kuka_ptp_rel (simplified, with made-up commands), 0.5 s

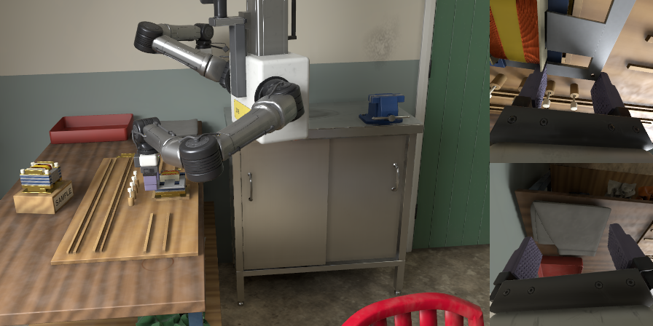R joints 115 29 69 119 67 86 29, 48 -623 283, 0 0 -100, 0 100 0, 94. L joints 77 34 -86 115 79 -91 65, 442 102 79, 0 0 -100, 27 96 0, 63. Torso joints 306. Base. Camera 682 1652 703, -32 -88 -35, -94 35 -2

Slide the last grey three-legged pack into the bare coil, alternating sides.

L: PTP_REL {A1 -0.19, A2 -1.38, A3 -0.08, A4 -0.08, A5 -0.26, A6 -0.19, A7 1.27}
L: GRIP(53.1)
